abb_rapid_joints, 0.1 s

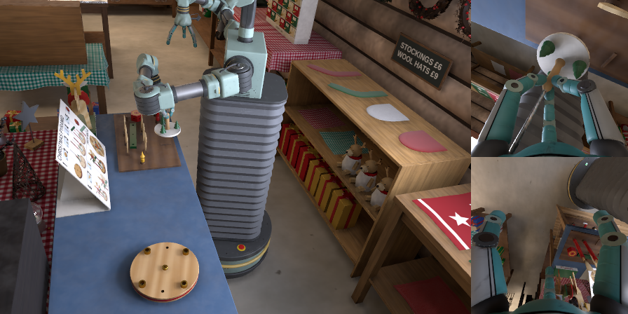R joints 124 77 -98 123 -120 136 88, 334 -389 339, 0 0 -100, 0 100 0, 142, tips 0 -82 147, 71 41 147, -71 41 147. L joints 80 28 -83 113 -127 137 11, 343 129 181, -38 19 -91, 81 -40 -42, 10, tips 0 12 145, 12 -7 146, -12 -7 146. Torso joints 455. Base. Camera 124 1620 1066, -6 -81 -59, -99 0 10
T_ROB_R: MoveAbsJ [123.8,77.3,-97.9,123.1,-120.4,135.5,87.5], vmax, fine, tool0;
T_ROB_R: g_MoveTo 142.1;
T_ROB_R: Set_thumb [0.0,-81.8,146.7];
T_ROB_R: Set_index [70.8,40.8,146.7];
T_ROB_R: Set_middle [-70.8,40.8,146.7];
T_ROB_L: MoveAbsJ [80.1,27.7,-83.3,113.4,-127.4,137.3,11.1], vmax, fine, tool0;
T_ROB_L: g_MoveTo 10.4;
T_ROB_L: Set_thumb [0.0,12.2,145.5];
T_ROB_L: Set_index [12.0,-7.0,146.2];
T_ROB_L: Set_middle [-11.5,-7.2,146.3];
Set_torso [455.1];
Set_base [0.0,0.0,0.0];

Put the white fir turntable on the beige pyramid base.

T_ROB_R: MoveAbsJ [123.8,77.3,-98.0,123.1,-120.5,135.5,87.5], vmax, fine, tool0;
T_ROB_R: Set_index [70.7,40.7,146.8];
T_ROB_R: Set_middle [-70.7,40.7,146.8];
T_ROB_L: MoveAbsJ [79.4,38.9,-83.2,126.1,-128.0,138.3,7.9], vmax, fine, tool0;
T_ROB_L: g_MoveTo 0.4;
T_ROB_L: Set_thumb [0.0,-4.5,136.5];
T_ROB_L: Set_index [-11.9,5.2,129.3];
T_ROB_L: Set_middle [12.3,5.2,129.3];
Set_base [-0.1,0.0,0.0];
